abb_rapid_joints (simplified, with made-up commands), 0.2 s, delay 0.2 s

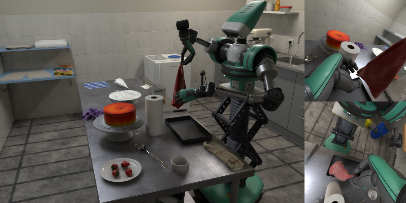R joints 114 3 -85 60 119 -107 -96, 451 45 1268, 40 -14 -90, -85 31 -43, 0, tips 13 41 125, 21 51 126, 4 49 126, -13 47 122, -28 49 109. L joints 28 53 -28 106 98 -47 27, 484 116 1080, -18 -83 -53, -98 21 0, 28, tips 15 -25 125, 21 -68 125, 4 -69 125, -12 -69 122, -27 -71 110. Torso joints 352. Base. Camera 1142 1490 1594, -30 -89 -34, -95 33 -1
T_ROB_R: MoveAbsJ [114.3,2.6,-84.8,60.1,119.0,-107.5,-95.8], v10, fine, tool0;
T_ROB_R: g_MoveTo 0.0;
T_ROB_R: Set_thumb [12.6,40.5,124.8];
T_ROB_R: Set_index [20.5,51.2,125.9];
T_ROB_R: Set_middle [3.8,49.0,126.0];
T_ROB_R: Set_ring [-12.5,46.7,121.8];
T_ROB_R: Set_little [-27.6,48.8,109.2];
T_ROB_L: MoveAbsJ [27.8,53.4,-27.6,106.3,98.1,-47.0,26.7], v10, fine, tool0;
T_ROB_L: g_MoveTo 28.1;
T_ROB_L: Set_thumb [14.7,-25.4,124.6];
T_ROB_L: Set_index [20.9,-68.3,125.3];
T_ROB_L: Set_middle [3.9,-68.6,125.2];
T_ROB_L: Set_ring [-12.4,-69.1,122.0];
T_ROB_L: Set_little [-27.2,-71.1,109.5];
Set_torso [351.8];
Set_base [0.0,0.0,0.0];

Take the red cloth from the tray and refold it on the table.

T_ROB_R: g_MoveTo 0.2;
T_ROB_R: Set_thumb [16.8,60.0,117.6];
T_ROB_R: Set_index [19.6,38.9,121.2];
T_ROB_R: Set_middle [4.6,42.1,122.5];
T_ROB_R: Set_ring [-12.5,47.5,121.8];
T_ROB_R: Set_little [-27.7,49.6,109.2];
T_ROB_L: MoveAbsJ [28.9,51.2,-30.2,106.8,94.1,-45.5,29.6], v60, fine, tool0;
T_ROB_L: g_MoveTo 27.9;
T_ROB_L: Set_thumb [14.6,-25.4,124.6];
T_ROB_L: Set_index [20.9,-68.3,125.0];
T_ROB_L: Set_middle [3.9,-69.1,125.2];
T_ROB_L: Set_ring [-12.4,-69.0,122.0];
T_ROB_L: Set_little [-27.2,-70.9,109.5];
Set_base [0.0,0.1,0.0];
